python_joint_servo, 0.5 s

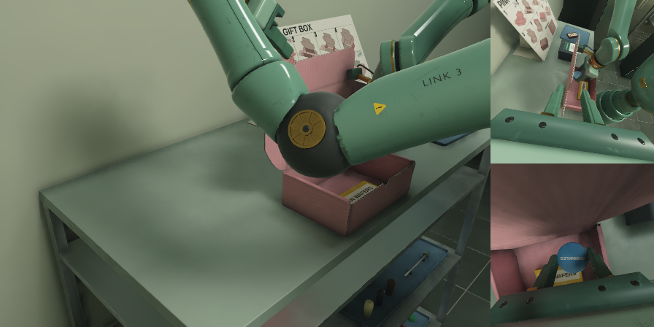R joints 95 7 -117 93 89 -76 118, 473 0 903, 31 -1 -95, -1 -100 1, 54. L joints 59 28 -14 82 143 -139 1, 529 200 1133, -2 -76 -65, -100 0 3, 33. Torso joints 369. Base. Camera 42 743 1290, 64 -62 -45, -70 -72 1
right.servo_j([1.653, 0.122, -2.036, 1.631, 1.549, -1.323, 2.056])
right.gripper.move(0.054)
left.servo_j([1.028, 0.497, -0.246, 1.424, 2.491, -2.421, 0.019])
left.gripper.move(0.033)
torso.move(0.369)
base.move(0.000, 0.000, 0.000)

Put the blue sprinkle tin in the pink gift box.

right.servo_j([1.524, 0.092, -2.066, 1.501, 1.430, -1.246, 2.008])
right.gripper.move(0.049)
left.servo_j([1.025, 0.496, -0.244, 1.423, 2.490, -2.421, 0.017])
